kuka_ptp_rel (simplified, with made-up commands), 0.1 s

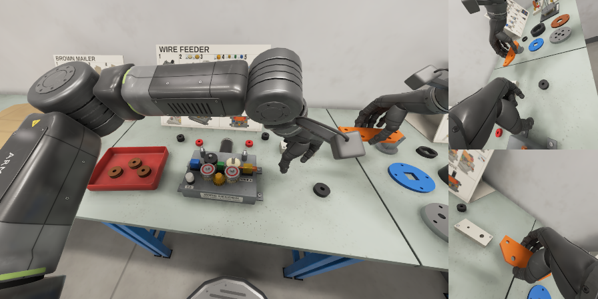R joints 109 67 -78 103 -98 76 -144, 546 -323 118, -1 9 -100, 100 5 0, 47, tips 15 16 124, 21 78 125, 4 78 125, -13 77 122, -27 74 109. L joints 116 13 -83 106 83 -68 44, 419 -116 109, -1 1 -100, -59 81 1, 31, tips 15 -15 124, 14 -78 125, 6 -44 74, -10 -40 66, -21 -39 60. Torso joints 173. Base. Head 8 35. Camera 170 10 395, 69 12 -71, 14 -99 -3

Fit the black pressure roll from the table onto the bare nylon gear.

R: PTP_REL {A1 0.06, A2 -0.02, A3 0.03, A4 0.00, A5 0.02, A6 0.07, A7 0.01}
R: GRIP(31.7)
L: PTP_REL {A1 -0.89, A2 -3.37, A3 -1.00, A4 -2.82, A5 -1.20, A6 1.33, A7 -0.56}
